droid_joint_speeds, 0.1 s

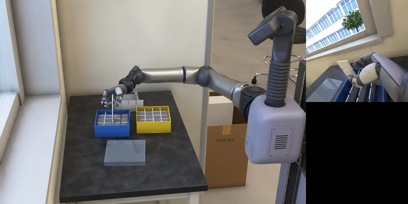R joints 92 67 91 74 -23 -45 8, 603 -231 107, 4 95 -30, 100 -4 0, 26, tips 13 20 104, 19 58 105, 5 58 105, -8 34 55. Torso joints 617. Base. Camera 559 1257 845, -7 -89 -44, -100 8 0

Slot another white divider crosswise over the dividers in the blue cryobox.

[-0.06, -0.01, 0.03, -0.03, 0.12, -0.01, -0.08, 0.68, 0.000, 0.000, 0.000, 0.000, 0.000, 0.000, 0.000, 0.000, 0.000, 0.000, 0.000, 0.000, 0.000, 0.000, 0.000, 0.00]
